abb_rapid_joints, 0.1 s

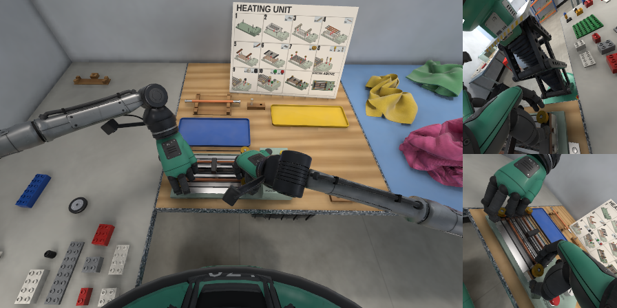R joints 35 45 -69 128 18 -70 52, 353 -40 865, -1 0 -100, 90 43 -1, 37, tips 15 20 124, 24 72 126, 6 73 125, -10 40 66, -22 40 59. L joints 63 43 -80 93 103 -90 -108, 357 137 865, 1 -1 -100, 90 43 0, 38, tips 15 -20 124, 24 -73 125, 6 -73 125, -10 -40 66, -21 -39 60. Torso joints 317. Base. Head 0 52. Camera 98 0 1362, 57 0 -82, 0 -100 0
T_ROB_R: MoveAbsJ [35.5,45.1,-69.0,128.4,18.1,-70.4,51.9], vmax, fine, tool0;
T_ROB_R: g_MoveTo 37.4;
T_ROB_R: Set_thumb [15.1,20.3,124.1];
T_ROB_R: Set_index [23.9,72.4,125.7];
T_ROB_R: Set_middle [6.0,72.9,125.3];
T_ROB_R: Set_ring [-10.2,40.0,65.8];
T_ROB_R: Set_little [-21.7,39.5,59.4];
T_ROB_L: MoveAbsJ [63.0,43.2,-80.0,93.5,103.2,-90.2,-107.6], vmax, fine, tool0;
T_ROB_L: g_MoveTo 37.6;
T_ROB_L: Set_thumb [14.9,-20.3,124.2];
T_ROB_L: Set_index [23.5,-72.8,125.3];
T_ROB_L: Set_middle [6.2,-73.1,124.9];
T_ROB_L: Set_ring [-9.7,-40.5,66.4];
T_ROB_L: Set_little [-21.0,-38.8,59.8];
Set_torso [317.5];
Set_base [0.0,0.0,0.0];
Set_head [-0.1,52.1];

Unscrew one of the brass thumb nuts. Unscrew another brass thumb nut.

T_ROB_R: MoveAbsJ [30.5,34.0,-67.8,126.7,2.8,-93.0,73.6], vmax, fine, tool0;
T_ROB_R: g_MoveTo 37.2;
T_ROB_R: Set_thumb [15.2,20.4,124.2];
T_ROB_R: Set_index [23.9,72.6,125.7];
T_ROB_R: Set_middle [6.0,72.9,125.2];
T_ROB_R: Set_ring [-10.2,39.9,65.7];
T_ROB_R: Set_little [-21.5,39.5,59.5];
T_ROB_L: MoveAbsJ [68.1,35.8,-86.2,90.3,98.9,-101.5,-126.5], vmax, fine, tool0;
T_ROB_L: Set_thumb [15.2,-20.3,124.2];
T_ROB_L: Set_middle [6.2,-73.2,124.9];
T_ROB_L: Set_little [-20.8,-38.7,59.8];
